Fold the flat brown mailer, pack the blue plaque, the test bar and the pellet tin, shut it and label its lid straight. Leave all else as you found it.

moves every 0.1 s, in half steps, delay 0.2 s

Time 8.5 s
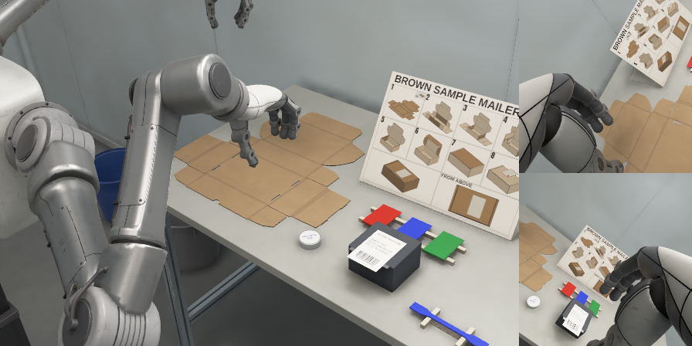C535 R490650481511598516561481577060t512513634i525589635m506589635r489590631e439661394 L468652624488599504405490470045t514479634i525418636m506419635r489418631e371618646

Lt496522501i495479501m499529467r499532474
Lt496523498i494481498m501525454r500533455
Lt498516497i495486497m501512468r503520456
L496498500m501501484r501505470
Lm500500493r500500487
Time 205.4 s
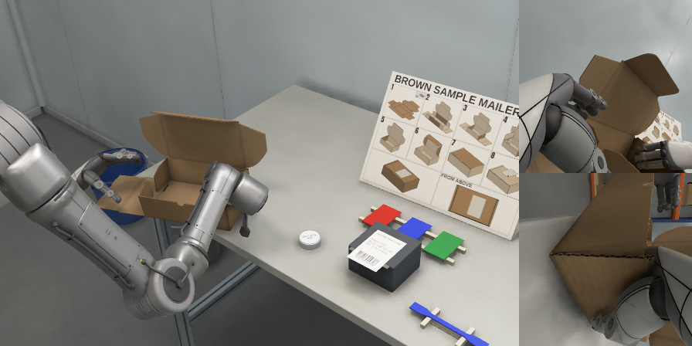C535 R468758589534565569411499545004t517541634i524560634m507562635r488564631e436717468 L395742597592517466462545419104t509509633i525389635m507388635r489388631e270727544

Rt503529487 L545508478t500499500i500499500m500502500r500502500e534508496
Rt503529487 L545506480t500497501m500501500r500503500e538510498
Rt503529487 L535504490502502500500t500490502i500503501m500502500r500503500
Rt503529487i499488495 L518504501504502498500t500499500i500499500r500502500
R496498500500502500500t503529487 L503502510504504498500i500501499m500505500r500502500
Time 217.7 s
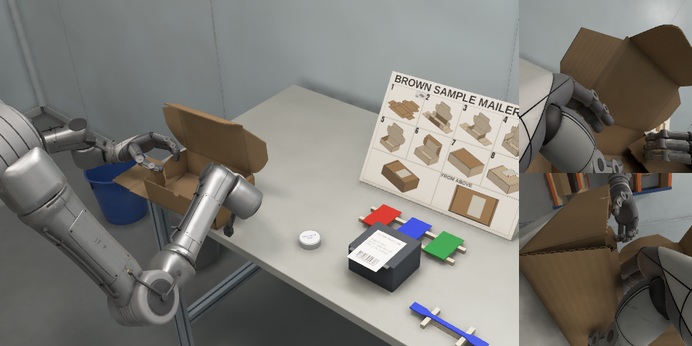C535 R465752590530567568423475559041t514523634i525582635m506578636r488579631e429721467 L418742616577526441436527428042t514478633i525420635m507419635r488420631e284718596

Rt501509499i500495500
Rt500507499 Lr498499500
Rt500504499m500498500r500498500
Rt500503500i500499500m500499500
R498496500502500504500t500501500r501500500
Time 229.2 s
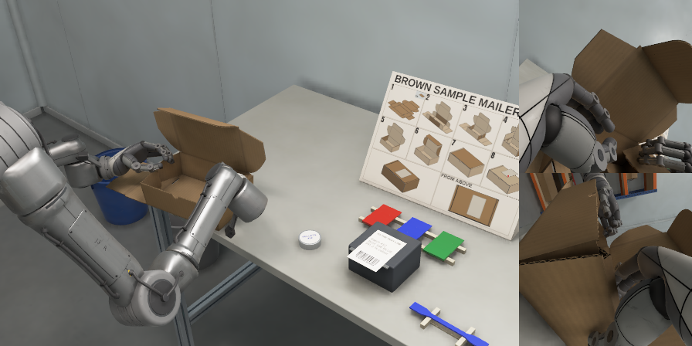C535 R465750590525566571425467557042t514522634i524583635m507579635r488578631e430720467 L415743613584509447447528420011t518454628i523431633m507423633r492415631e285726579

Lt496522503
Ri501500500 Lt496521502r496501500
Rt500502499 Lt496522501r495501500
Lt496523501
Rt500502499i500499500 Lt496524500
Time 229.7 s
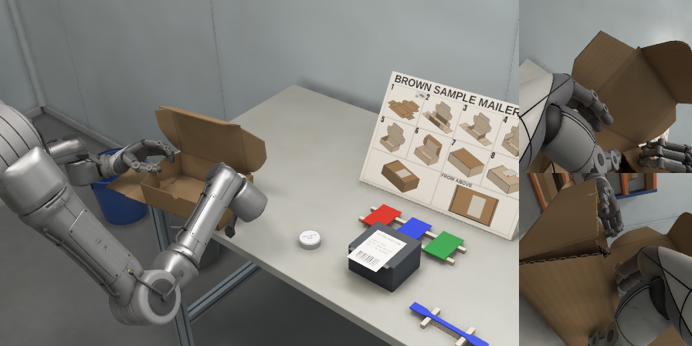C535 R465750590525566571425467557042t514523634i525583635m507579635r488578631e429720467 L415742614584509447447527420035t515469633i525418636m507418635r491417631e285725580

Rt500502500 Lt496526500r495501501
Lt496527500
Lt496528500r495501501
Rt500502500 Lt496528499r495501500
Lt496527498
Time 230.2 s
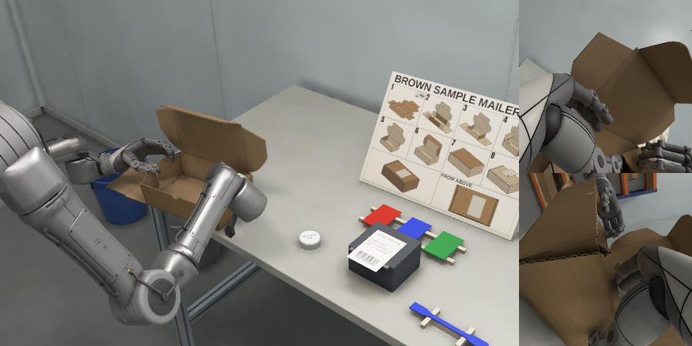C535 R465750590525566571425467557042t514523634i525584635m507579635r488578631e429720467 L415742614584509447446527420040t515474634i525418636m507418635r489417632e285725581

Rt500503500i499498500
Lt496527498
hold
Lt496525498r497501500
Lt496523498
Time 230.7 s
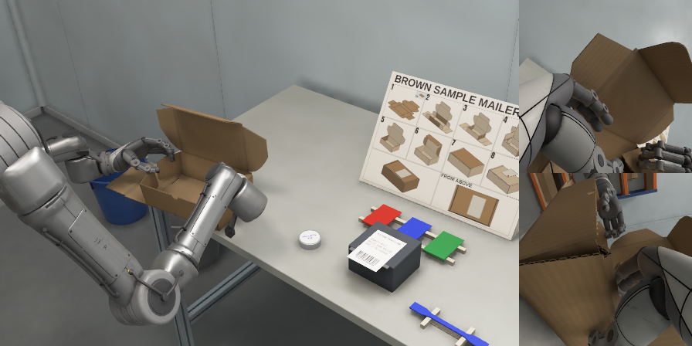C535 R465750590525566571425467557042t514523634i524583635m507579635r488578631e429720467 L415741614584510446446526420044t514478634i525418636m507418635r488417631e285724582

Lt497522498
Lt497521498
Ri501499500 L497512488t497519498
L492492492t497518498
Rt500502499 L492470494t497522498i500494500m500494500r497495500
L494452498t498514498r498493500
L496450498t499506500i500496500r501494500
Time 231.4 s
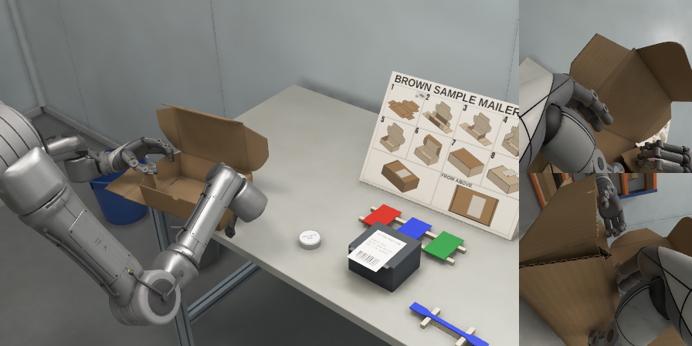C535 R465750590525566571425467557041t514524634i525583635m507579635r488578631e429720467 L414740614584510446445525420052t513486633i525418636m507418635r487417631e283724583

L496472498t500490502i500503499m499501499r503498500
Ri499499500 Lt500497502i500499500m499499500r503500500
Lt501495501i500499500m500499500
Lt501496500
Lt501494500
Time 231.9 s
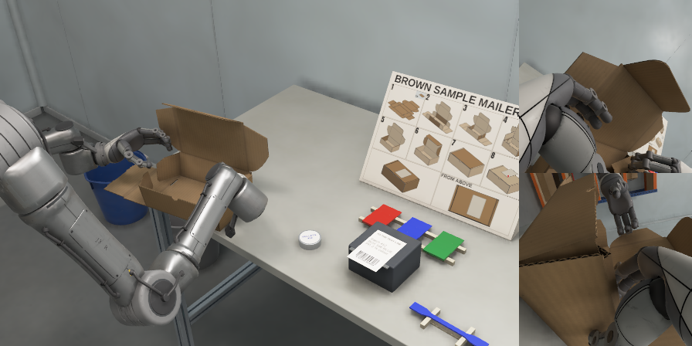C535 R465750590525566571425467557041t514524633i525583635m507579635r488578631e429720466 L414733613584509447446525420065t511494634i525414635m506413635r488411631e278721588

Rt500501500 Lt501494500
L500498496502502500500t501490500i500505500m500503500
L501500490502506502500t500498500i500499500m500499500e506500502
L503500482504508504500i500498500m500499500e506502498
L503500474508512506500t500502500e508504494
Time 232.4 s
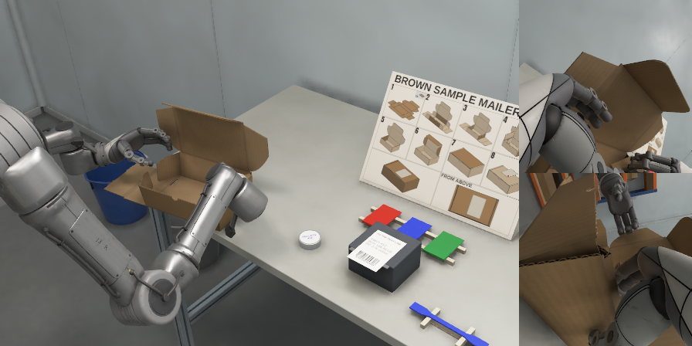C535 R465750590525566571425467557041t514524633i524583635m507579635r488578631e429720467 L414733613584509446445526420055t513485634i525415636m507413635r488411631e279721588

L506502468510514509500e510504493
Ri501499500 L506504466511516511500e512506493
L506504464513516515500e513506491
Rt500500501 L506506466515514519500e513506491
L506504470515512521500e513506489
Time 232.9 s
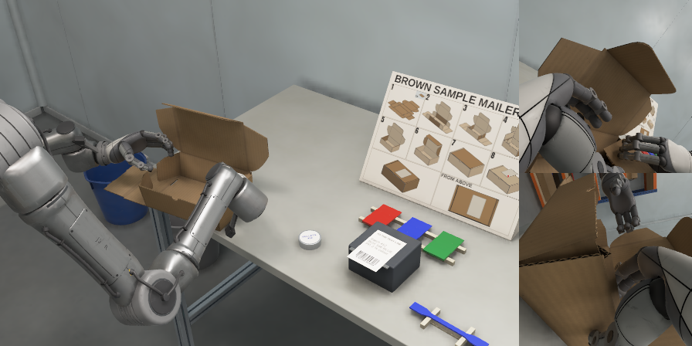C535 R465750590525566571425467557041t514524633i525583635m507579635r488578631e429720467 L415734607577518438436527428059t513486634i525412636m507411635r488411631e280722586

L505504478517508523500e515508489
L505500488519502525500e515508489
Ri499500500 L502496496519496527500e515508487
Rt500500499 L502490504517490525500e515506487
L499484512517484523500e515506487
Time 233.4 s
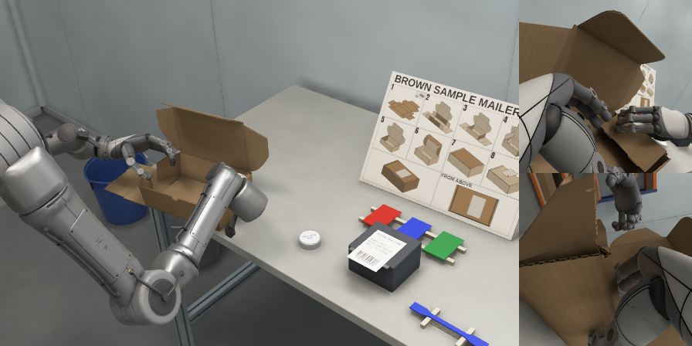C535 R465750590525566571425467557041t514523634i525583635m507579635r488578631e429720467 L416736600565540436425522438059t513486634i525411636m507411635r488411631e283724583

L499476518517480519500e515506489
L497472522517476515500e513506489
L497468524515474511500e513506491
L495466522512476509500e513504491
Ri501499500 L495466520510478505500e512504493
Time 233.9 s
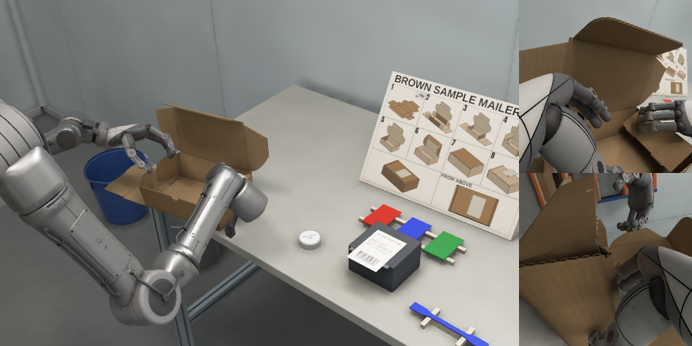C535 R465750590525566571425467557042t514523633i524583635m507579635r488578631e429720467 L416733605563561452431517430059t513486634i525411636m507411635r488411631e286725580

L495470518508482502500e508502494
L495478512506486500500e506502496
L496486508504492500500e504500498
L496494502502496500500e502502500
hold
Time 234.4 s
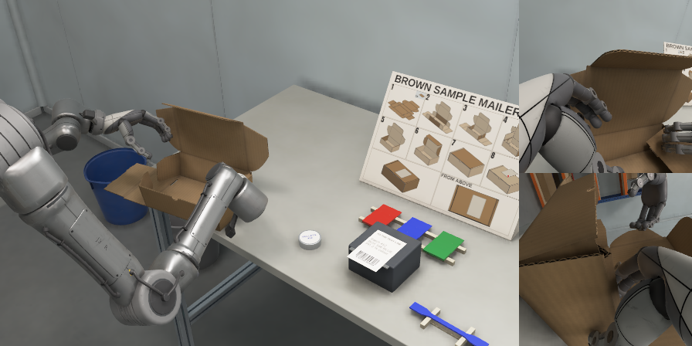C535 R465750590525566571425467557041t514523633i525583636m507579635r488578631e429720467 L415725611568567469444521420059t513486634i525411636m507411635r488411631e288726578

hold
hold
Ri499499499 L503502486507498510500t500501500i500499500m500499500r500499500
L507506474515494523500t500502500
L512506467518492529500i500498500m500498500r500498500
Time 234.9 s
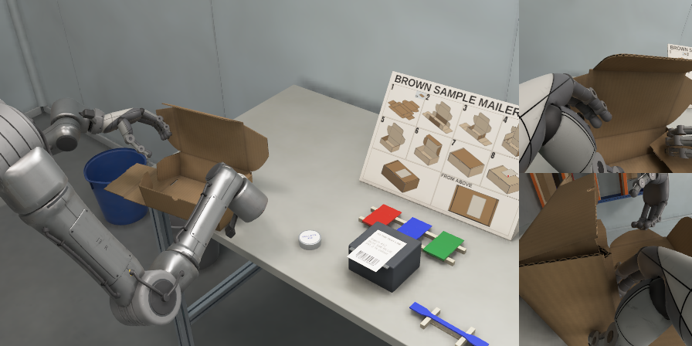C535 R465750590525566571425467557041t514523633i525583635m507579635r488578631e429720467 L415725611568568472445521419059t513486634i525411636m507411635r488411631e288726577

L512506467518492531500
L510506466518492531500t500502500i500498500m500498500r500498500
L508506466516492531500e547496513
Ri501499501 L508506466516494529500t500503500i500498500m500498500r500498500e544488534
L508506470518494529500t500501500i500499500m500499500e546484547
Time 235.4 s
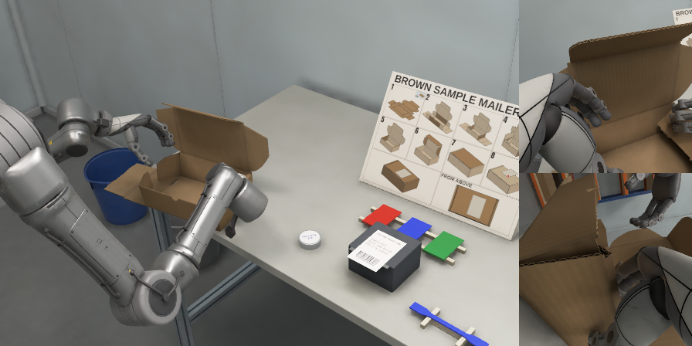C535 R465750590525566571425467557042t514523633i524583635m507579635r488578631e429720467 L417728604550586488446520418064t512489634i525409636m507409635r488408631e299728573

L510508470518492531500t500502500i500498500m500498500r500498500e554482545
L510510468516492531500e560480541
L510514466516494531500t500503500i500498500m500498500r500498500e564478538
L512520467516494529500t500501500e564478530
L515538473513494525500t500502500i500498500m500498500r500498500e551486511
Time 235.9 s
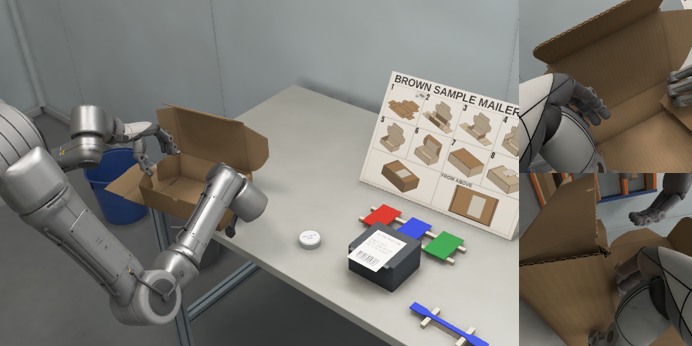C535 R465750590525566571425467557041t514523633i525582636m507579635r488578631e429720467 L418731596526596505447518418068t512491634i525407636m507407635r488406631e311725582

L517556479509496519500e534494492
Ri499500500 L511544487505498510500e519500489
hold
hold
hold
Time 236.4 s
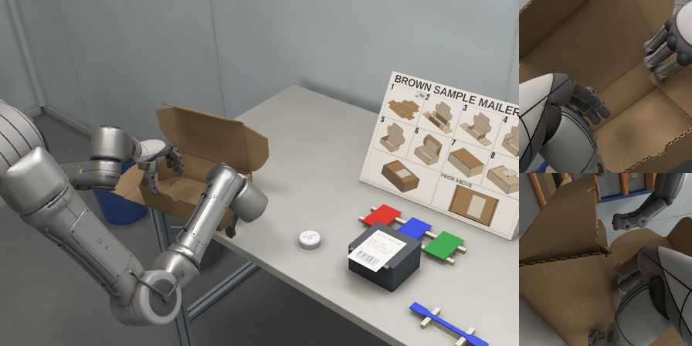C535 R465750590525566571425467557041t514523633i524583636m507579635r488578631e429720467 L421741591509598515447518417072t511493634i525405636m507404635r488404631e322722584

hold
Ri501500499
hold
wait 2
L500534498500498500500
L502570498500496500500
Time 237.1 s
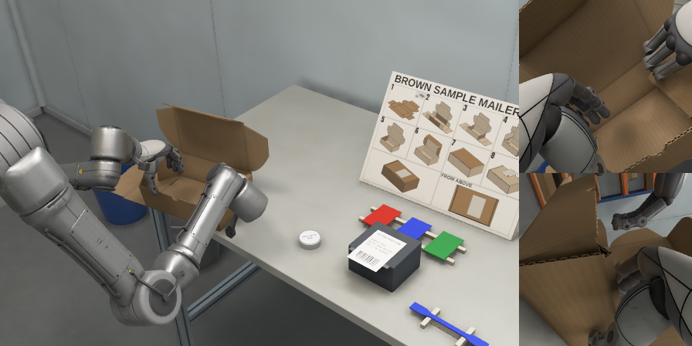C535 R465750590525566571425467557042t514523633i525583635m507579635r488578631e429720467 L421740591509598515447517417073t511493634i525405636m507404635r488404631e322722584

L502590500500496500500e487508489
Ri500499501 L502584504e486504495
L498564504e490502497
L496538502
L496524500
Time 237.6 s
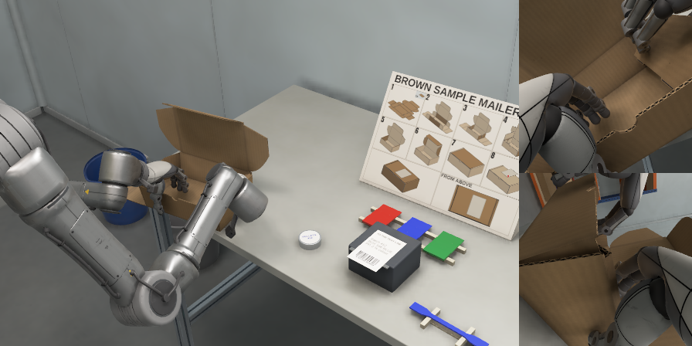C535 R465750590525566571425467557042t514523633i525583635m507579635r488578631e429720467 L422758592508598515449517416073t511493634i525404636m507404635r488404631e319724581

L498520500498500500500
L498510500492500502500
L498506500486500507500m500500501
L500504504481500511500
L502504504481500513500i501502500m500502502
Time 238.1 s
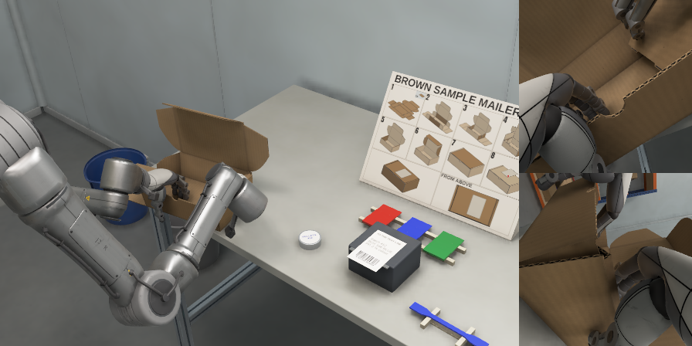C535 R465750590525566571425467557042t514523633i525583636m507579635r488578631e429720467 L422762592508599513449515415074t511493634i524403635m506403634r488404631e318724580

L502504504479500513500
L500504504479500513500
Ri499499499 L500506504477500513500i501501500
L498506502479502513500
L498508500483502509500m501500502
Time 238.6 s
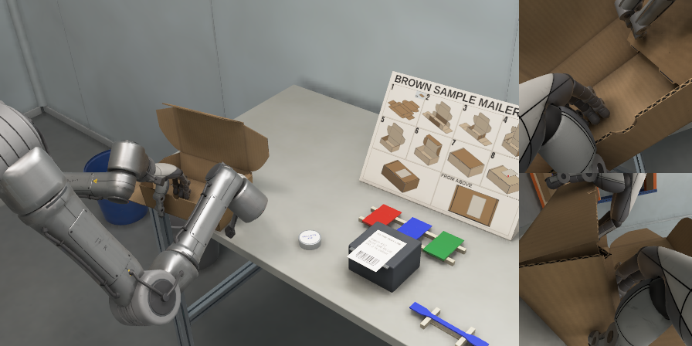C535 R465750590525566571425467557042t514523633i525583636m507579635r488578631e429720467 L422760592500600500449499414073t511494634i525405635m506405635r488404631e322723581

hold
L496514496494500504500
Ri501500500 L496514496t500499501
Rt500501501
hold
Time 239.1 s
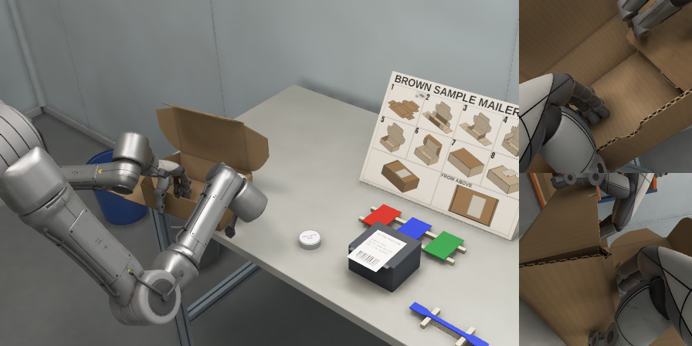C535 R465750590525566571425467557042t514523633i524583635m507579635r488578631e429720467 L423760593496600493449493414072t511494634i525405635m506405635r488404631e325722581

Ri500499501 Lm501499502
Rt500501500 Li501500501
L496512498490502505500
Rt500502499i500498500m500499500r500499500 L498510498485502509500e511494511
R500502502498488498500 L500508500483500509500i500502500m500501501r501503500e515490517
R500504502496478494500t500501500 L500510500483500509500t500495500i500505500m500503500r501506500e515488519
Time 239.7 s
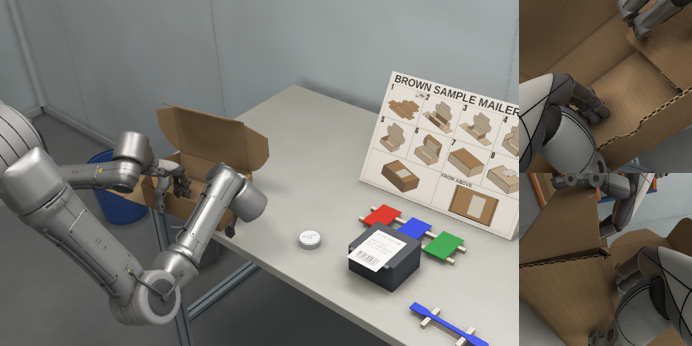C535 R465750590525566571425467557042t514523634i525583636m507579635r488578631e429720467 L423759593495600492449491415072t511493634i525405636m506405635r488404631e325722582

R500508502493482486500t500499500m500497500r500498500 Lt500495500r500506500e509492513
R500514500489494477500t500509499i500493499m500498500r500497500 L496512496t500495500
R500514496491500475500t502521495i499487497m500496499 Lt500494499i500506500m501503500r500503500
R504512494493502480500t503531490i499482496m500493498 Lt500497499i501505500r500503500
R502510496t501523492i499484496m500495498 Lt500499500i501506500m500504500r500504500
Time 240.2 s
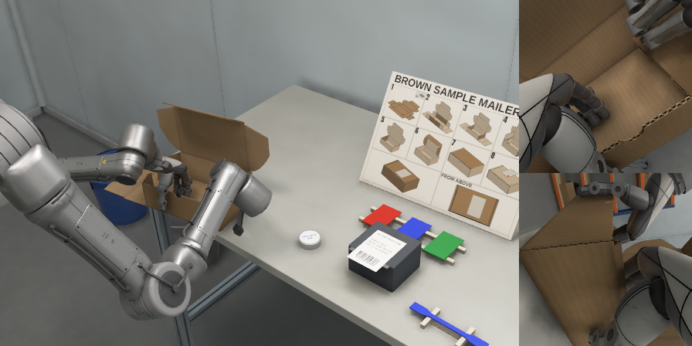C535 R465753590525567570416479550035t515527634i524580635m506576635r488575631e434718468 L423759593493599486449484415066t512489634i524406635m506407635r489410631e327720585

Rt501523492i499481496m500495499 Li501507500m500503500r500505500
Rt501522492i499481495
Rt501522492 Lt500501500
R500508498498500498500t501522492m500495498
R500508496496500496500t500522492
R502510494494500494500t500522492 Lt500501500i500506501
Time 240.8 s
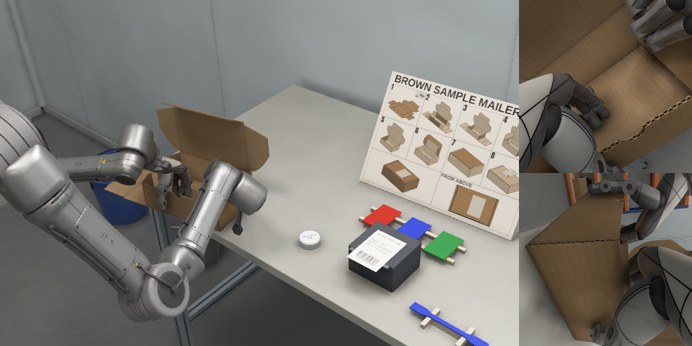C535 R466753590530566569415485551028t516532633i524579635m506574634r488575631e434718467 L423759593493599486449484415063t512488634i524406635m507412635r489417631e327720585

R502510494494502494500t500522492
R504512494494502494500t500522492
R504514492494500492500t500521492 Lt499504500i500500501m500493500r500491500
R504514492494500492500t499521493 Lr500487500
Rt499521493 L496512496
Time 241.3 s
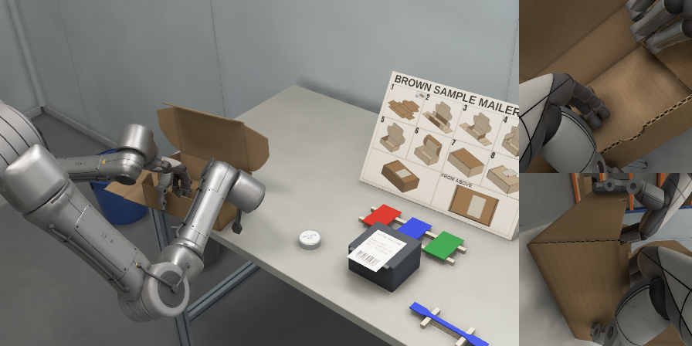C535 R466753590532566568415489551028t516532633i523580635m506574634r488575631e434718467 L423759593493599486449484415064t512489634i524405635m507412635r489417631e327720585

Rt499521493
R506510492t499521492
R506506492494502496500t498520492 Li501501500
R504504494t498520492
R504500494496502494500t498520492 Lt500497500i500507500m500506500r500513500
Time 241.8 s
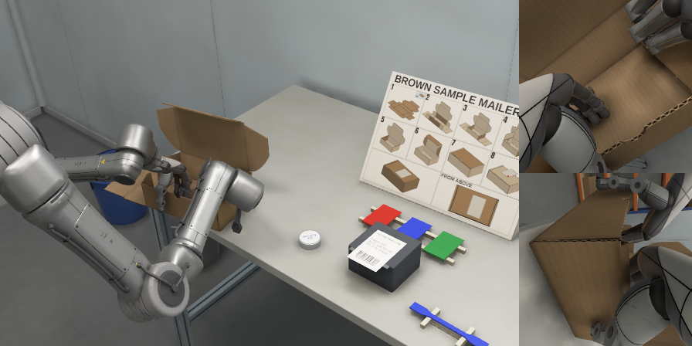C535 R466753590533566567414491551028t516533633i523580635m506575634r488575631e434718467 L423759593493599486449484415071t512492634i524404636m507406635r489404631e327720585

Rt498520492m500494498
Rt497520493
Rt497520493 Lt500498500
Rt497520493
Rt497520493
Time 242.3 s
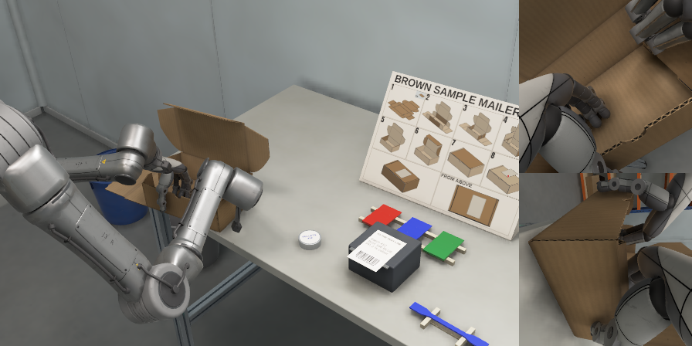C535 R466753589535567566414493551028t516533632i523580635m506575634r488575631e434718467 L423759593493599486449484416066t512491634i525406635m507411635r489416632e327720585

Rt497520493i501480496
Rt496520493
Rt496520492 L494516494504500500500
Rt496520492 L492518492514502495500
Rt496520493 L493520490521502491500
Rt496520493 L493520490521502489500
Rt495520493 L493520490521500489500t499503500i500499500m500493500r500487500
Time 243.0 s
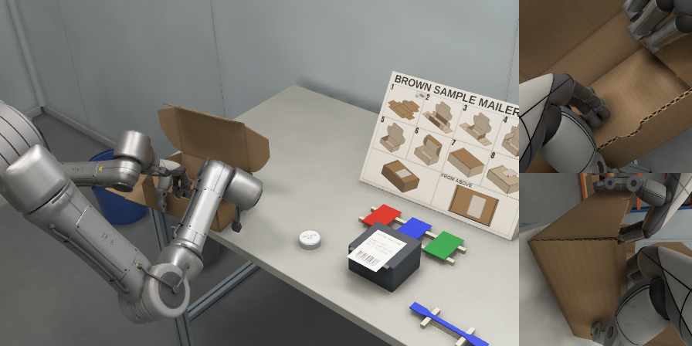C535 R466753589535566566415493551028t516533632i524581635m506574634r488575631e434718467 L423760592497600493448493415064t512490634i525406635m507411635r489417632e325721584

Rt495520493 L493512490519500489500
Rt495520493 L495472490517502491500t500499500i500504500m500501501r500503500e490502503
Rt495520493 L494426494515502491500t500501500i500499500m500497501r500498500e499496512
Rt495521492 L492396498507502490500e503492516
Rt495521492 L488396503499502490500t500503500m500496500e499492518
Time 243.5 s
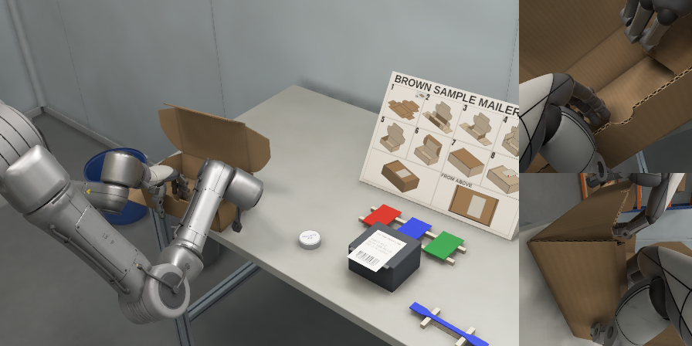C535 R467753589535566566415494552028t516532633i525580635m506573633r488575631e434718467 L423757591508599512448515416066t512491634i525408635m507409635r489411632e320723583

Rt495521492 L483414513489504481500e477496525
Rt495521492 L479438525483508473500
Rt495521492 L476456531482510469500
Rt494520492 L478464531484510469500
Rt494521492 L478470531484508469500
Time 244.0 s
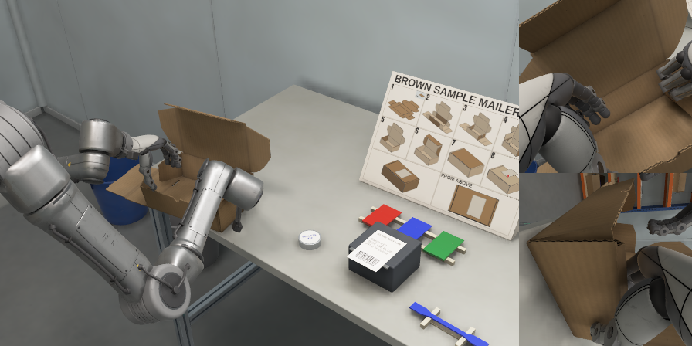C535 R467753589535566566415494552028t516532633i525580635m506573633r488575631e434718467 L420736594525597505447518417072t511493634i525405635m507405635r489405632e315722588

Rt494521492m500497499 L480474531482508467500
Rt494521492 L478474531482508467500
Rt494521492 L478474531482510467500e425488518
Rt494521492 L478474531482510467500e427484516
Rt494521492 L480478531484508469500e437486509
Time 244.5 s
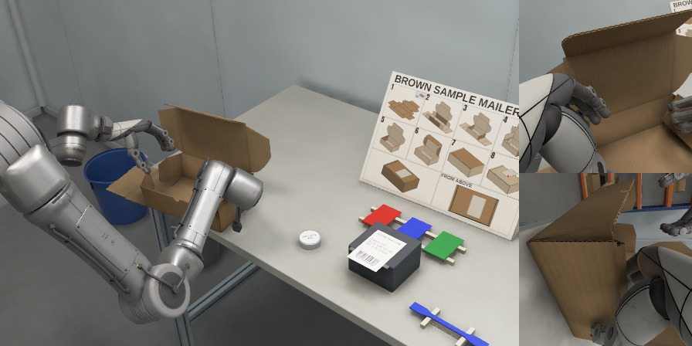C535 R467753589535566566415494552028t516532633i525579635m506573633r488575631e434718466 L416729601550586488445520419072t511494634i525405635m507405635r489405632e296721592

Rt494521492 L487486519489504479500
Rt494521492
Rt493521492 L500498500500500498500
Rt493521492
Rt493521492
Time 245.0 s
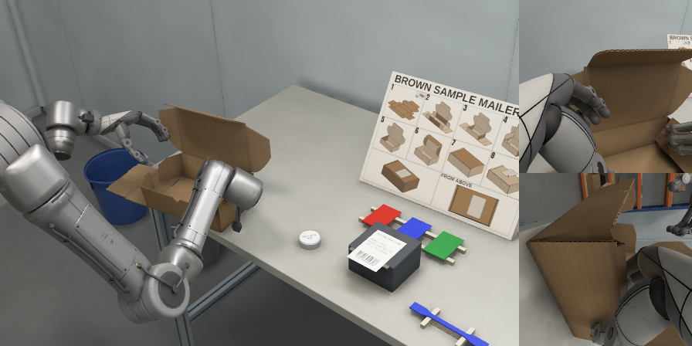C535 R467753589535566566415494552028t516532632i525579635m506573633r488575631e434718466 L414724606563574477445522419072t511494634i525405635m507405635r489405632e283719595

Rt493521493 L498502498
Rt493521493 L498510496496504502500e500504494
Rt493521492 L498520496492508504500e501506488
Rt493521492 L496530494488512505500e499510480
Rt493521492 L495538490486516503500e497512474
Rt492521492 L493540488484520499500e496514468
